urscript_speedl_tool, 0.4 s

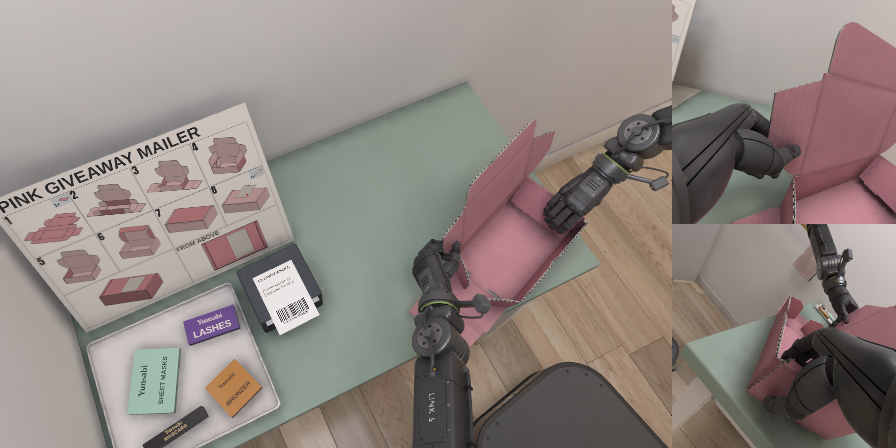R 442 923 422, -16 98 -13, -74 -21 -63, 33, tips 12 16 104, 18 62 105, 3 62 105, -10 63 102, -23 64 92. L 204 859 341, 61 50 62, 66 12 -75, 0, tips 23 -42 101, 19 -49 107, 4 -45 105, -10 -34 99, -23 -40 92. Base. Camera 1738, 0 91 41, 100 0 0

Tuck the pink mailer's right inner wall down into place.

speedl(in_tool([0.000, 0.000, 0.000, 0.00, 0.00, 0.00]), a=5) # right
rq_move(152) # right
set_thumb([0.000, 0.000, 0.000]) # right
set_index([0.000, 0.000, 0.000]) # right
set_middle([0.000, 0.000, 0.000]) # right
set_ring([0.000, 0.000, 0.000]) # right
set_little([0.000, 0.000, 0.000]) # right
speedl(in_tool([0.001, -0.005, -0.002, 0.05, 0.00, -0.02]), a=5) # left
rq_move(255) # left
set_thumb([0.000, 0.000, 0.000]) # left
set_index([0.000, 0.000, 0.000]) # left
set_middle([0.000, 0.000, 0.000]) # left
set_ring([0.000, 0.000, 0.000]) # left
set_little([0.000, 0.000, 0.000]) # left
set_base([0.000, 0.000, 0.000])
